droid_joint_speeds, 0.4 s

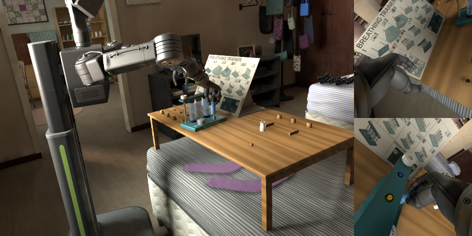R joints 104 35 -119 102 59 -50 73, 577 -109 323, 0 -1 -100, 98 18 0, 15, tips 13 25 104, 20 52 105, 5 52 105, -9 36 47, -18 35 43. L joints 99 69 -106 109 75 -47 27, 538 281 352, 0 0 -100, -94 34 0, 43, tips 12 -12 104, 20 -67 105, 5 -67 105, -8 -34 55, -18 -33 50. Torso joints 674. Base. Camera 107 -1346 698, 22 92 -31, 96 -26 -10

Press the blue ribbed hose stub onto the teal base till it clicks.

[0.00, 0.01, 0.00, 0.00, 0.00, 0.00, -0.01, 1.00, 0.000, 0.000, 0.000, 0.000, 0.000, 0.000, 0.000, 0.000, 0.000, 0.000, 0.000, 0.000, 0.000, 0.000, 0.000, 0.00, 0.00, 0.00, 0.00, 0.00, 0.00, 0.00, 0.47, 0.000, 0.000, 0.000, 0.000, 0.000, 0.000, 0.000, 0.000, 0.000, 0.000, 0.000, 0.000, 0.000, 0.000, 0.000, 0.000, 0.000, 0.000, 0.000]
